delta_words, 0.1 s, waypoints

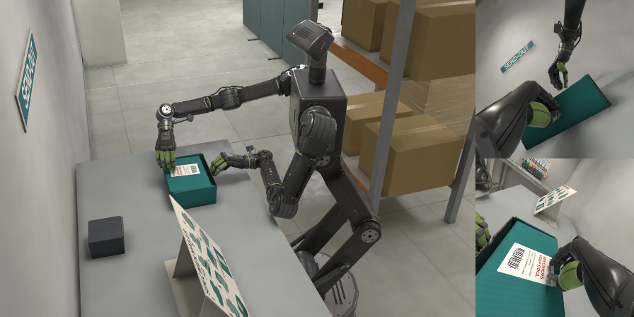R -270 1017 1586, 8 96 -26, 5 -26 -96, 15, tips 14 32 124, 21 62 126, 4 62 125, -13 62 122, -27 65 109. L -116 1064 1618, -79 57 -21, 55 82 17, 0, tips 15 -43 123, 21 -51 126, 4 -48 124, -13 -51 122, -28 -53 109. Base. Camera 1119, -1 53 85, 100 1 0

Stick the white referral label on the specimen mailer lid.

R right 38 down 6 away 9 ccw 1 open 2t502498500i500500500m500500500r500500500 L down 1 near 1 tipaway 0 open 1t503485494i499510496m500502499r500500500l500500500 B500500500
